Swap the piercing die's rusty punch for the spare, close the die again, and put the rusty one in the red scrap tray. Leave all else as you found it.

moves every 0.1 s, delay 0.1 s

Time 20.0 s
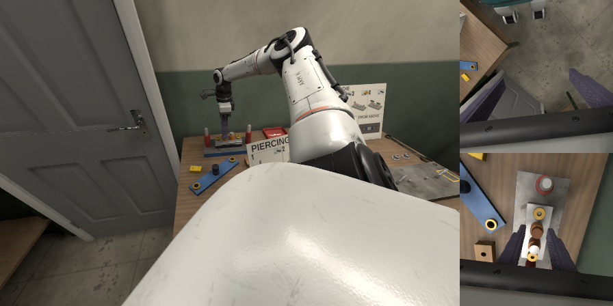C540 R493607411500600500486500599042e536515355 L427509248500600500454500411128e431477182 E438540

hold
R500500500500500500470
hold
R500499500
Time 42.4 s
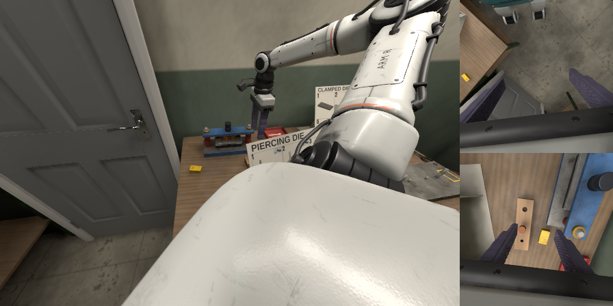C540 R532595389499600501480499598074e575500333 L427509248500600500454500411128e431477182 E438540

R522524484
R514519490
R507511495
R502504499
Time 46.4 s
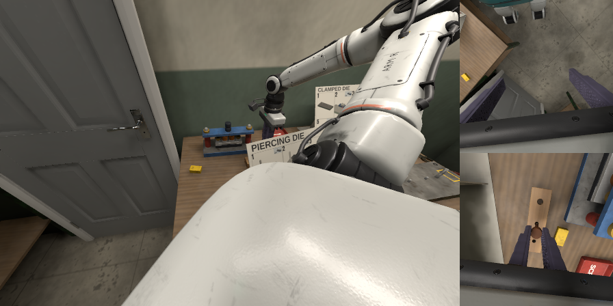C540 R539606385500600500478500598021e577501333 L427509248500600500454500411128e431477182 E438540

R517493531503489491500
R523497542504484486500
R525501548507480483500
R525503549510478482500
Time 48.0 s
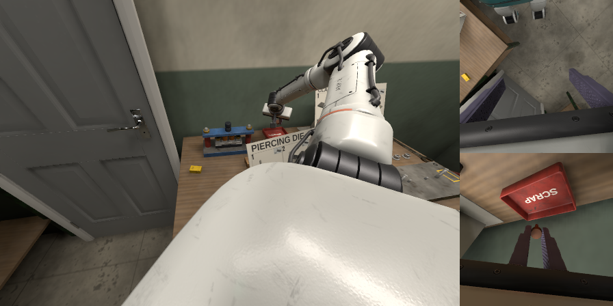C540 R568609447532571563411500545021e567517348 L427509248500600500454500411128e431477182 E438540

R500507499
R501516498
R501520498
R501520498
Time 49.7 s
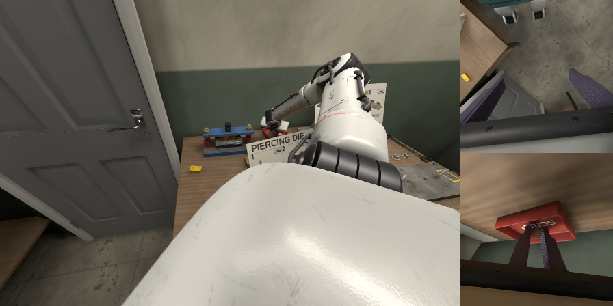C540 R567624444532570564410500544021e567526350 L427509248500600500454500411128e431477182 E438540

hold
R500500500
hold
R500495500
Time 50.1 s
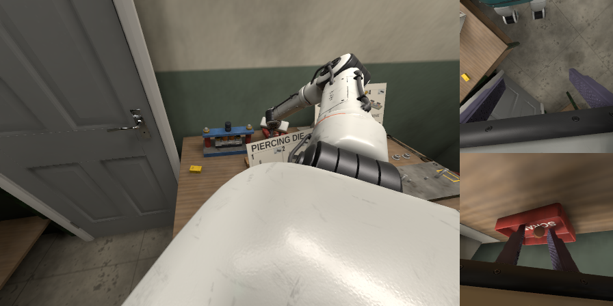C540 R567625444532571563410500544045e567526350 L427509248500600500454500411128e431477182 E438540

R499487499
R499477496
R498467493
R497464486
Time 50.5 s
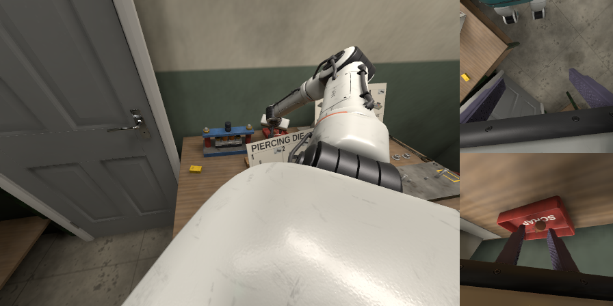C540 R567618442532571563410500544045e567518348 L427509248500600500454500411128e431477182 E438540

R495465476e498459484
R494472468e498460482
R493479464
R494486467
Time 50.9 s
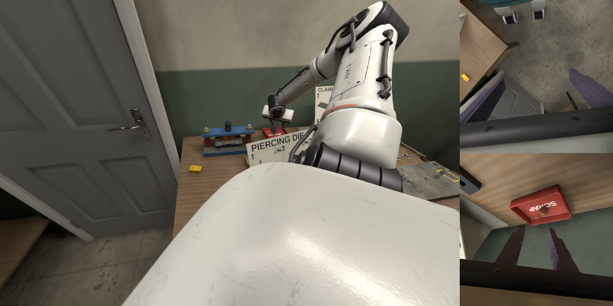C540 R565604431531571564410500544045e567501340 L427509248500600500454500411128e431477182 E438540

R496491474
R497495484
R499498493
hold
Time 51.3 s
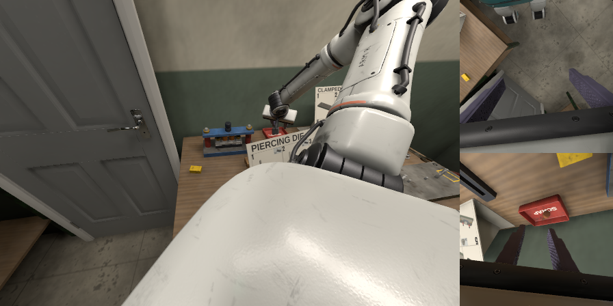C540 R563600422531571563410500544045e568496336 L427509248500600500454500411128e431477182 E438540

hold
hold
hold
hold
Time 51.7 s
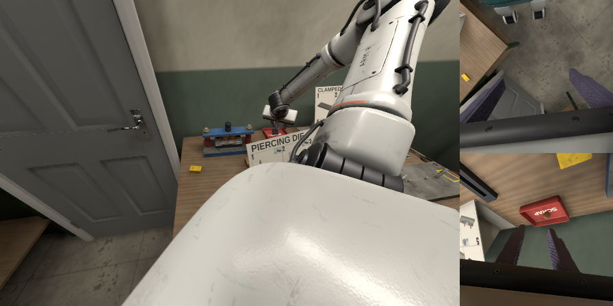C540 R563600422532571563410500545045e568496336 L427509248500600500454500411128e431477182 E438540

hold
hold
hold
hold
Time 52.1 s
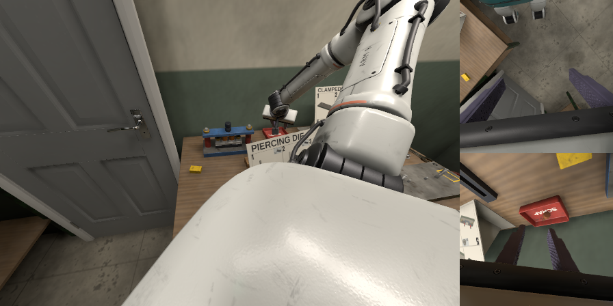C540 R563600422532571563410500545045e568496336 L427509248500600500454500411128e431477182 E438540

done
